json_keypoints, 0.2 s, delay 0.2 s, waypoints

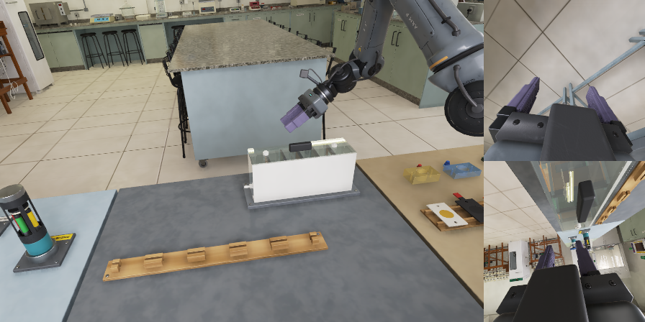R 12 -710 1033, 63 -48 -61, 61 79 0, 44. L 569 -7 811, 0 0 -100, 0 -100 0, 94. Base. Camera 708 -177 1415, -58 -64 -50, -71 70 -7
{"right": {"points": [-63.5, -651.8, 1106.6, -7.7, -734.9, 1033.2, 31.0, -684.4, 1033.1]}, "left": {"points": [568.5, -6.9, 931.4, 568.5, -63.9, 811.4, 568.5, 50.1, 811.4]}, "base": [0.0, 0.0, 0.000]}

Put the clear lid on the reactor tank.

{"right": {"points": [-62.9, -679.8, 1116.9, -7.6, -763.1, 1043.4, 31.2, -712.8, 1042.9]}, "left": {"points": [568.5, -6.9, 931.1, 568.5, -63.9, 811.1, 568.5, 50.1, 811.1]}, "base": [0.0, 0.5, 0.000]}
